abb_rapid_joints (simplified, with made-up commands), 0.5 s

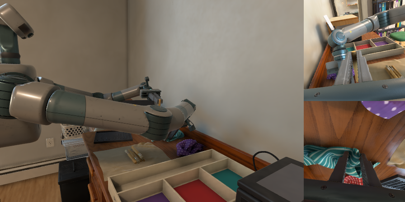R joints 77 28 -79 63 -73 70 -61, 755 -99 24, 0 57 -82, -100 0 0, 30. L joints 68 17 -47 64 125 -73 -66, 714 -61 241, -17 -97 -18, -98 17 0, 13. Torso joints 581. Base. Camera 158 -876 423, 52 84 -18, 85 -52 2
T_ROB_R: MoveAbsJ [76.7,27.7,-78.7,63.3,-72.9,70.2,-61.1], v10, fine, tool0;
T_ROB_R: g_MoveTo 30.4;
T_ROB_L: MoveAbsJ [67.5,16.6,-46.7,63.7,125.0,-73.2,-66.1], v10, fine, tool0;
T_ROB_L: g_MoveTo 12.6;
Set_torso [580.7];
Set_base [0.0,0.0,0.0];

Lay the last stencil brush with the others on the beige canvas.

T_ROB_R: MoveAbsJ [79.4,29.8,-78.3,65.2,-72.2,73.1,-59.6], v30, fine, tool0;
T_ROB_L: MoveAbsJ [70.0,20.9,-51.3,72.4,121.1,-71.0,-58.4], v80, fine, tool0;
T_ROB_L: g_MoveTo 0.0;
